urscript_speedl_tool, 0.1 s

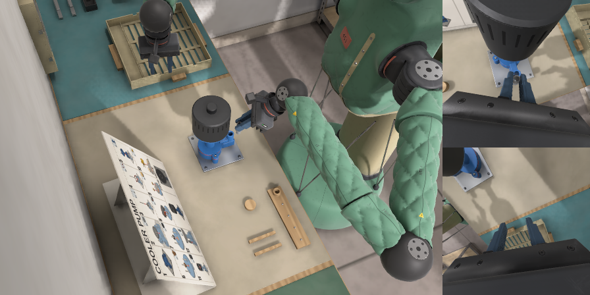R -129 1097 962, 0 100 0, -98 0 -17, 41. L 112 1182 826, -61 79 5, 8 0 100, 14. Base. Camera 1306, 4 85 53, 100 -5 0

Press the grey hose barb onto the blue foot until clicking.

speedl(in_tool([0.000, 0.000, 0.000, 0.00, 0.00, 0.00]), a=5) # right
rq_move(161) # right
speedl(in_tool([0.032, 0.012, 0.067, 0.00, 0.00, 0.00]), a=5) # left
rq_move(240) # left
set_base([0.000, 0.000, 0.00])
